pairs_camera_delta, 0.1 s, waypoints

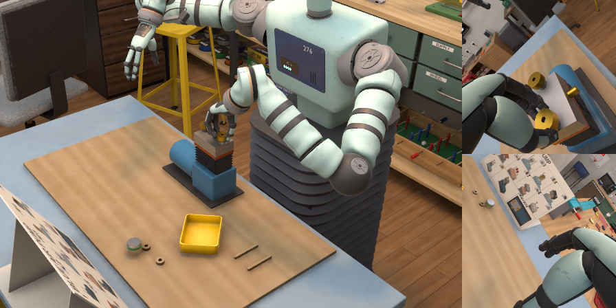R -223 -218 1525, -1 83 55, -52 47 -72, 81, tips 13 -10 103, 18 89 104, 3 90 105. L -21 -46 1447, 0 84 55, 78 35 -52, 21, tips 12 -23 104, 19 -57 106, 4 -56 105. Base. Camera 1767, 1 -83 -55

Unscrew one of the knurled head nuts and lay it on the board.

R: position x=-1 y=+0 z=+0 rotation rx=+0.1 ry=+0.0 rz=+0.0 thumb thumb_x=+0 thumb_y=+0 thumb_z=+0 index index_x=+0 index_y=+0 index_z=+0 middle middle_x=+0 middle_y=+0 middle_z=+0 | L: rotation rx=+0.5 ry=-34.6 rz=-22.8 grip=-15 thumb thumb_x=+2 thumb_y=-15 thumb_z=-4 index index_x=-1 index_y=+13 index_z=-3 middle middle_x=+1 middle_y=+3 middle_z=-1 | base forward=+0 left=+1 turn_left=+0.0
